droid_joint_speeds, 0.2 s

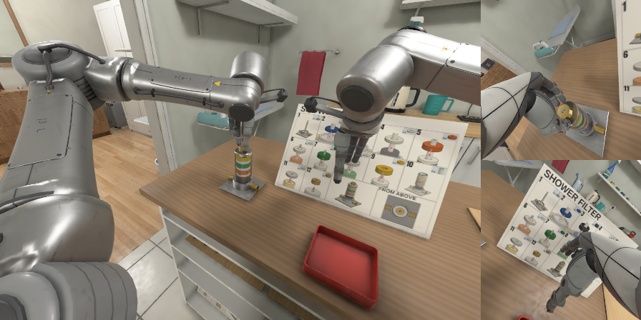R joints 106 31 -63 83 -109 95 -108, 607 87 1044, 0 0 -100, 100 0 0, 104, tips 9 -10 133, 25 112 135, 7 113 135, -11 113 131. L joints 119 85 -102 126 82 -92 107, 579 363 1046, -1 0 -100, -69 -73 1, 38, tips 14 -23 134, 25 -78 135, 7 -78 135, -11 -44 71. Torso joints 555. Head 35 28. Camera 129 55 1282, 72 51 -47, 58 -81 0

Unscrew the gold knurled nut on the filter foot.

[0.00, 0.00, 0.00, 0.00, 0.00, 0.00, 0.00, 0.00, 0.000, 0.000, 0.000, 0.000, 0.000, 0.000, 0.000, 0.000, 0.000, 0.000, 0.000, 0.000, -0.25, 0.51, 0.23, 0.09, -0.08, 1.13, -1.97, 0.64, 0.000, 0.000, 0.000, 0.000, 0.000, 0.000, 0.000, 0.000, 0.000, 0.000, 0.000, 0.000, 0.000, 0.00, 0.00]
